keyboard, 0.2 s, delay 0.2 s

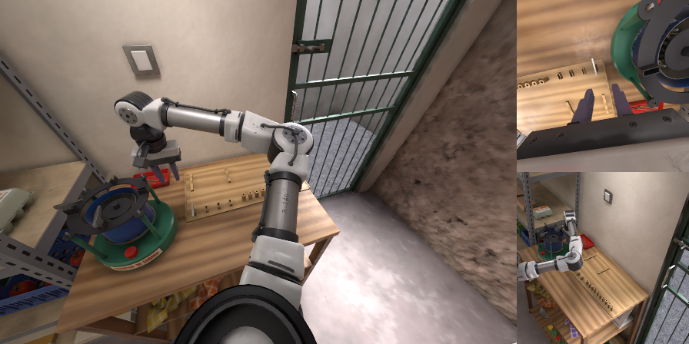R -284 389 391, -2 100 0, -94 -2 -33, 33. Base. Camera 616, 0 68 73, 100 0 0

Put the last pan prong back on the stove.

> d3 f46 w2
